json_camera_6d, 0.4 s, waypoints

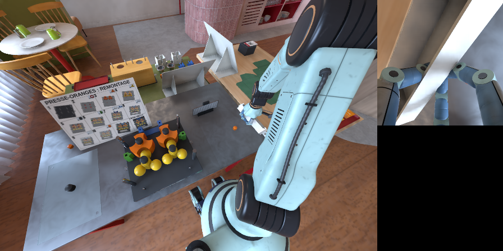R 354 -32 755, 14 48 87, -90 43 -9, 7, tips 0 -14 145, 8 7 144, -8 7 143. Base. Camera 1489, 0 -53 -85
{"arm": {"position": [0.354, -0.032, 0.755], "rotation": [0.419, 0.765, -0.488, -0.897, 0.433, -0.092], "gripper": 0.007, "thumb": [0.000, -0.014, 0.145], "index": [0.008, 0.007, 0.144], "middle": [-0.008, 0.007, 0.143]}, "base": [0.000, 0.000, 0.000]}

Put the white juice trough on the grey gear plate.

{"arm": {"position": [0.354, -0.032, 0.755], "rotation": [0.419, 0.765, -0.489, -0.896, 0.434, -0.090], "gripper": 0.007, "thumb": [0.000, -0.011, 0.144], "index": [0.008, 0.005, 0.143], "middle": [-0.007, 0.004, 0.143]}, "base": [0.000, 0.000, 0.000]}
